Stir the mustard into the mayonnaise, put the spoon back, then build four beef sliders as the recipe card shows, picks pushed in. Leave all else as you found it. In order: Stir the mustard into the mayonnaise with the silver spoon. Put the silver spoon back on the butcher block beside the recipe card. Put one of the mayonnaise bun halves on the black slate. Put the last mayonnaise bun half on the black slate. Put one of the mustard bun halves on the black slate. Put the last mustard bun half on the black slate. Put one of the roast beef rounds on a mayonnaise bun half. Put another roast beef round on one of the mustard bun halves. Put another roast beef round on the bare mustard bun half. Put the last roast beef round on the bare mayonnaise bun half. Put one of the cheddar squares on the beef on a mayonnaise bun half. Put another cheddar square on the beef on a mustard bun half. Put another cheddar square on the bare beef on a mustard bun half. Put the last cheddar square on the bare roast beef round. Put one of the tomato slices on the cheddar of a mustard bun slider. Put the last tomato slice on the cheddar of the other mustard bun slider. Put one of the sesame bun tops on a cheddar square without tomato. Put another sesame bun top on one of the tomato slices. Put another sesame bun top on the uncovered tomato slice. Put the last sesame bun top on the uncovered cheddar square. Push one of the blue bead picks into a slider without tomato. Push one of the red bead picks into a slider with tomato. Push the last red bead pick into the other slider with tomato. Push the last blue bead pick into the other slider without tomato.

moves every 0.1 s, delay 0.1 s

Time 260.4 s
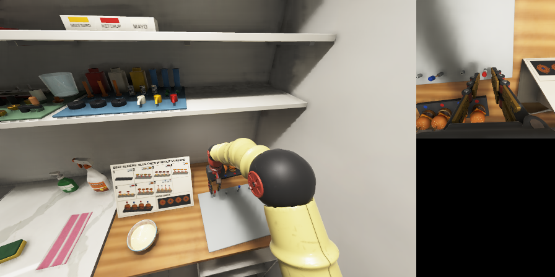C534 R511677374499600502402500480030e532550290

R503516502
R502510501
R501503499
hold
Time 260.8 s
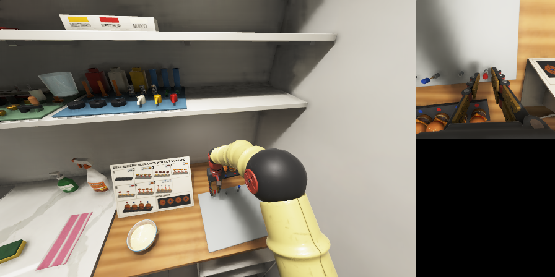C534 R511683375499600502402500480030e532552292

hold
R501498499500499501477
R501499499
R501499499500500500500
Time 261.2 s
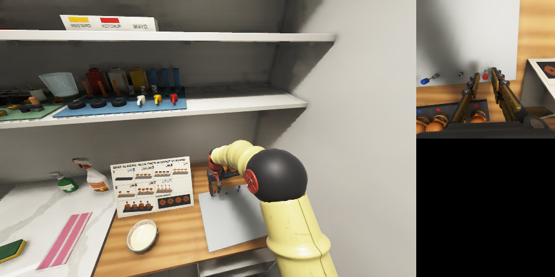C534 R511683375499600502402499479030e532552293

R501499499
hold
hold
hold
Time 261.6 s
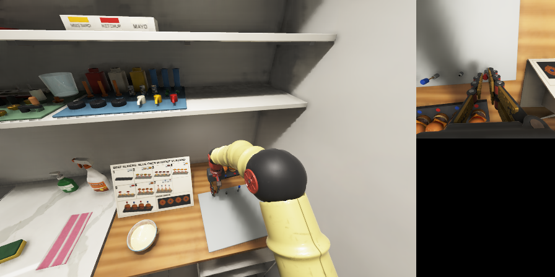C534 R511683375499600502402499479012e532552293

hold
hold
R501498499500500500496
hold
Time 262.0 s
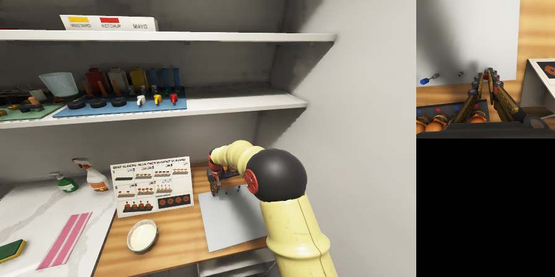C534 R511683375499600502402499479011e532552293

hold
hold
hold
hold
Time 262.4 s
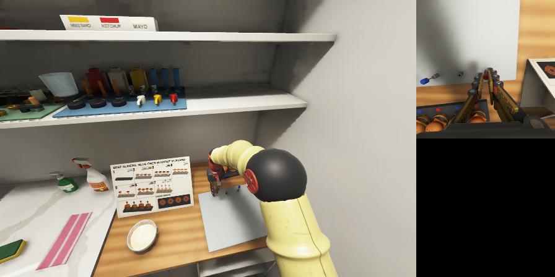C534 R511683375499600502402500479011e532552293

R501490499
R501481500
R501470502
R502465505
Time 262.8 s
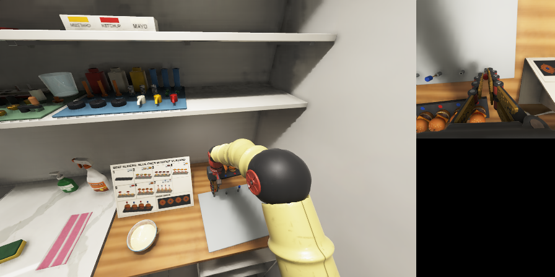C534 R511676375499600502402500479011e533549290

R502468516500500500500
R501476529
R501485541
R500490547
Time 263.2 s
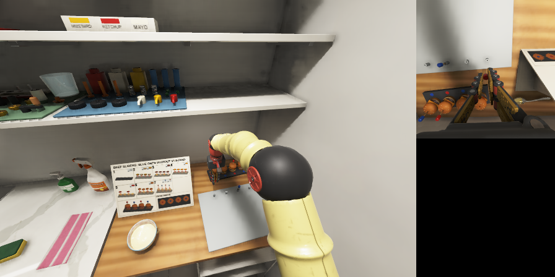C534 R511665387499600502402499479011e532551296

R500495550
R500497549
R500498546
R501499542
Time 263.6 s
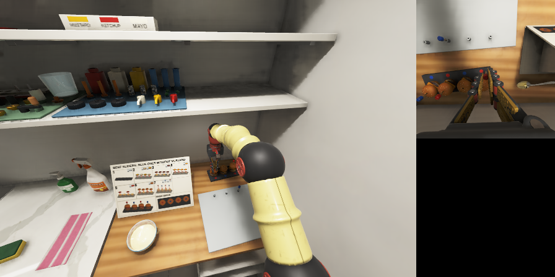C534 R511664408499600501402499479011e531561311

R501499534
R501499524
R501500513
R502503505
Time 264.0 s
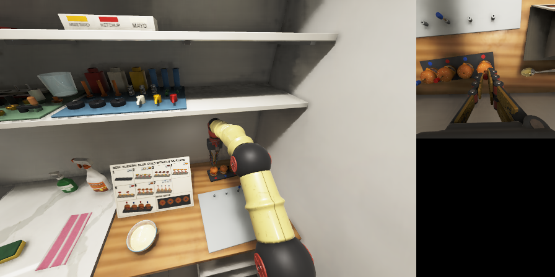C534 R512665419499600501402499479011e530568319

hold
hold
hold
hold
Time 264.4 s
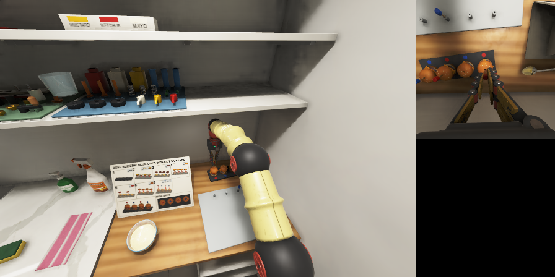C534 R512666420499600502402500479011e530569320

R501499499
R502500500497500500500
R503502500494500500500
R503504501495500500500
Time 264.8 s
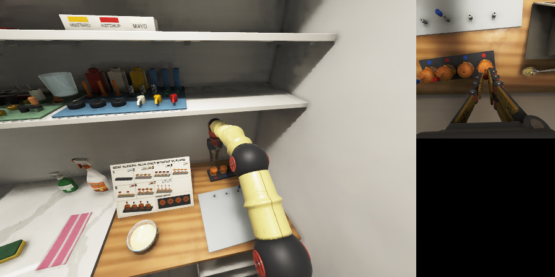C534 R512666420499600498402499479011e530572323

R503504499
R502502498
R502501497
R501502498
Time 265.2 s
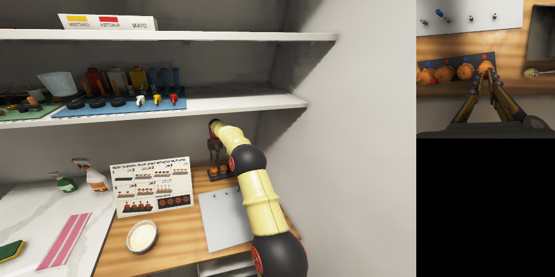C534 R513668420499600496402498479011e530573324

R501503499
R501504499
R501504499
R501503499
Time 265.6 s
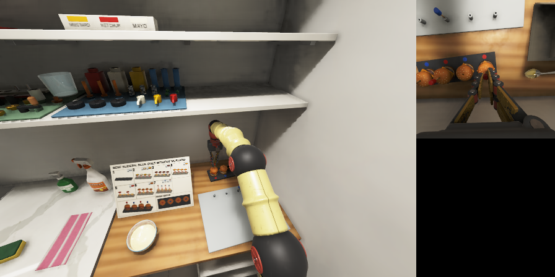C534 R513671420499600496402498479011e530574324

R501503498
R501503498
R502503499
R502503499
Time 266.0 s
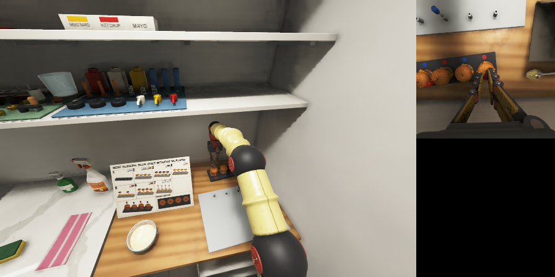C534 R513672420499600496402498479011e530574325

R501504499
R501505498
R501498499
hold
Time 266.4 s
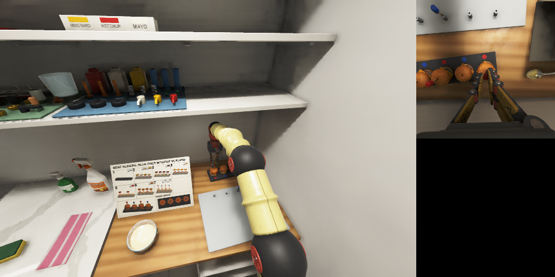C534 R513672421499600496402498479011e530574325

hold
hold
hold
hold
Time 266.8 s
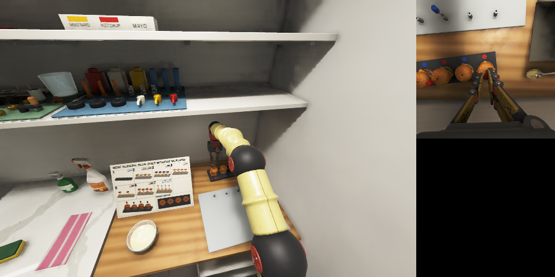C534 R513672420499600496402499479011e530574325

R501499498500500501519
hold
hold
hold
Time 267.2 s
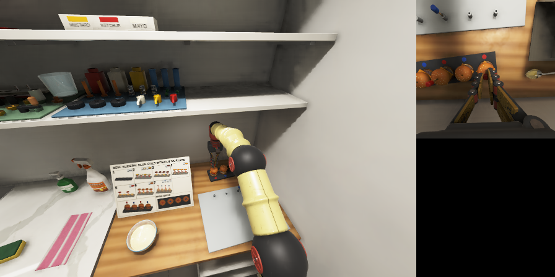C534 R513672420499600496402498479011e530574324

hold
hold
R502497499500500500500
hold
